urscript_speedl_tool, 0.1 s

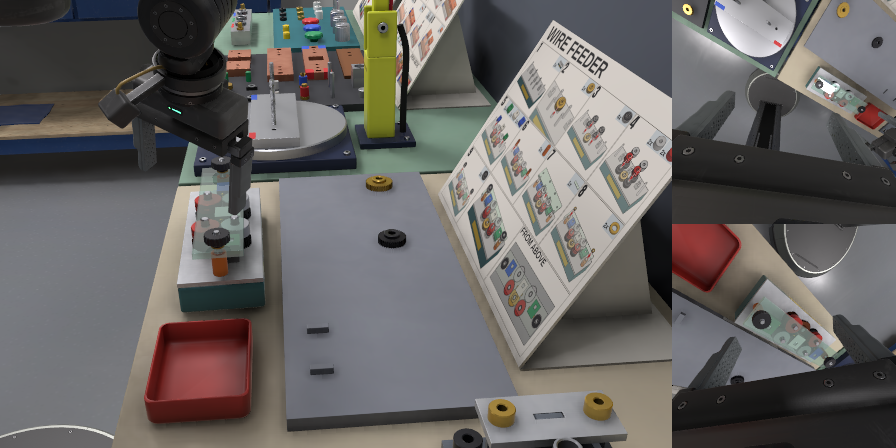R -164 336 744, -14 95 28, -86 -25 43, 110. L -175 57 1118, 0 100 0, 38 0 -93, 110. Camera 504, -1 47 88, 100 2 0

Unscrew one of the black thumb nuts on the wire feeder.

speedl(in_tool([-0.037, 0.008, 0.021, 0.13, 0.22, -0.68]), a=5) # right
rq_move(0) # right
speedl(in_tool([0.000, 0.001, 0.000, 0.00, 0.00, 0.00]), a=5) # left
rq_move(0) # left
